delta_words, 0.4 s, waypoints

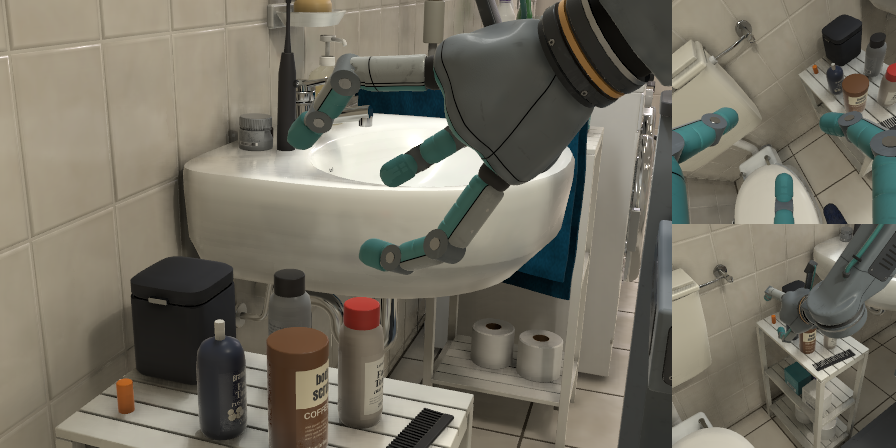R 21 131 498, -69 57 44, 70 69 19, 76, tips 0 -52 146, 37 22 147, -37 22 147. Camera 1125, 0 30 95, 100 -1 0

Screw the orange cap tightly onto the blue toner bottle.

R left 66 away 26 tipnear 31 cw 18 close 33t500518500i487492500m513492500
